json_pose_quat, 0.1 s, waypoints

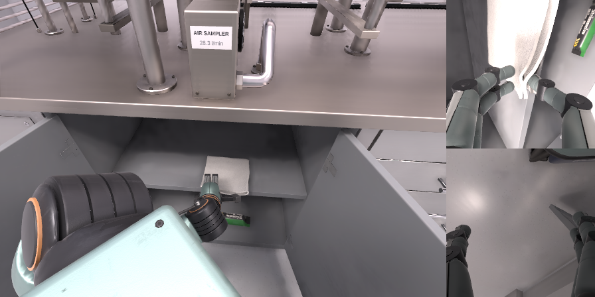R 328 -237 348, 0 0 -100, 0 100 0, 126, tips 0 -75 146, 12 74 147, -12 74 147. L 344 404 443, 51 61 -61, -39 -46 -80, 16, tips 0 18 145, 12 -15 147, -12 -15 146. Head 50 44. Camera 104 63 1021, 46 55 -70, 76 -64 0
{"right": {"position": [0.328, -0.237, 0.348], "rotation": [0.001, 0.000, -1.000, 0.000], "gripper": 0.126, "thumb": [0.000, -0.075, 0.146], "index": [0.012, 0.074, 0.147], "middle": [-0.012, 0.074, 0.147]}, "left": {"position": [0.344, 0.404, 0.443], "rotation": [0.418, -0.842, 0.306, -0.150], "gripper": 0.016, "thumb": [0.000, 0.018, 0.145], "index": [0.012, -0.015, 0.147], "middle": [-0.012, -0.015, 0.146]}, "head": [0.870, 0.769]}

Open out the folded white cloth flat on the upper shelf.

{"left": {"position": [0.344, 0.404, 0.441], "gripper": 0.008, "thumb": [0.000, 0.014, 0.145], "index": [0.012, -0.010, 0.147], "middle": [-0.012, -0.010, 0.146]}, "head": [0.868, 0.774]}
